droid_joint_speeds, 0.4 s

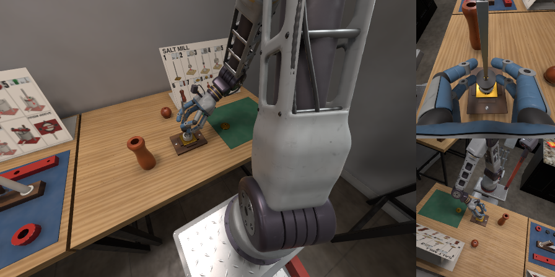R joints 22 24 127 54 69 -62, 694 46 108, 0 82 -57, 100 0 0, 22, tips 18 -21 145, 18 17 144, -18 26 146, -18 -25 146. Torso joints 355. Camera 299 153 483, 57 -31 -76, -48 -88 0

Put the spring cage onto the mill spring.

[0.01, 0.06, 0.01, 0.02, -0.04, -0.06, 0.83, 0.000, 0.000, 0.000, 0.000, 0.000, 0.000, 0.000, 0.000, 0.000, 0.000, 0.000, 0.000, 0.000]
